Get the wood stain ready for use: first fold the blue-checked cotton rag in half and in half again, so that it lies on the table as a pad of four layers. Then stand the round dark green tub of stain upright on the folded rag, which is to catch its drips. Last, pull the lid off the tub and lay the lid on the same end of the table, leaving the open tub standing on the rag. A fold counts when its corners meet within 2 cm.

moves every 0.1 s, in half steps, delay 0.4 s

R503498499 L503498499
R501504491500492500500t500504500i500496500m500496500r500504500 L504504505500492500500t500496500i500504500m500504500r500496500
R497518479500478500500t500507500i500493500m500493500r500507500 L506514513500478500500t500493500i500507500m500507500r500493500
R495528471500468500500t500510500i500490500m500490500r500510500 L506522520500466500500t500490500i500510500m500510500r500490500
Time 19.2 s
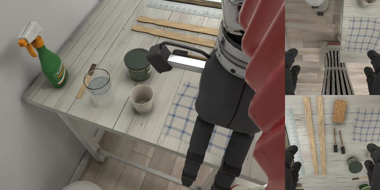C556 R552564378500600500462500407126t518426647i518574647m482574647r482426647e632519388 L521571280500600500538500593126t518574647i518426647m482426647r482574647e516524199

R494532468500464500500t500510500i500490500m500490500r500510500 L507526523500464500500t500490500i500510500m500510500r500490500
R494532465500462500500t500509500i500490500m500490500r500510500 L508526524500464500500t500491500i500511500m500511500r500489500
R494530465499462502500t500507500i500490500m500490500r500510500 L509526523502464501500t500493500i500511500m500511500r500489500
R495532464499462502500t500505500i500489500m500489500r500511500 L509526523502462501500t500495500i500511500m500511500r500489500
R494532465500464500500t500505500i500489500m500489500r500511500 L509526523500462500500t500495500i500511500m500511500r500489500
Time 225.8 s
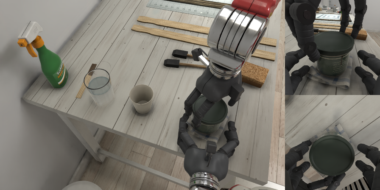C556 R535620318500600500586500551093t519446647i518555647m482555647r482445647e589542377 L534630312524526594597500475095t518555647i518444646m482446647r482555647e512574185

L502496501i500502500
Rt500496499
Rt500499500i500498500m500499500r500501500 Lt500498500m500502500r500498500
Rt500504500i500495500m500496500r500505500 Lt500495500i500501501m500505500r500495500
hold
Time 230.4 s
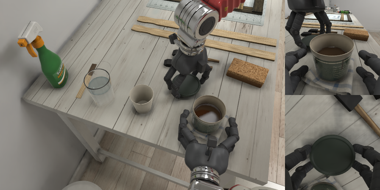C556 R525636348500600500586500551075t519454646i518545646m482545646r482454646e595552382 L533629309524526594597500476098t518557646i518443647m482443647r482557647e513573183

L488484452
L493490474
hold
hold
hold
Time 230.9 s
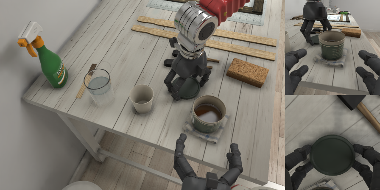C556 R525637348500600500586500551075t519455646i518545646m482545646r482454646e595553382 L528624291523526594597500476098t518557646i518443647m482443647r482557647e514560169

Rt499527495i500459490m500460490r500541490
Rt500509499i500485499m500486499r500515499
Rt500499500i500500501m500500501r500500501
Ri500501500m500501500
Rr500501500
Rt500501500i500501500m500501500r500501500
Rt500498500i500502500m500502500r500498500
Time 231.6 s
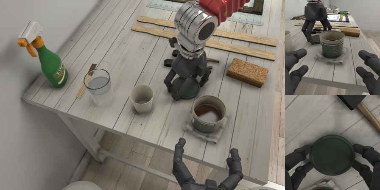C556 R524637348500600500586500551078t520453646i518546646m482546646r482453646e595553382 L528624290524526594597500475098t518557646i518443647m482443647r482557647e514559169

Rt500494500i500506500m500506500r500494500
Rt499493500i500507500m500507500r500493500
Rt499496500i500507500m500507500r500493500
Rt499500500i500505500m500506500r500494500
Rm500504500
R503498499m500503500
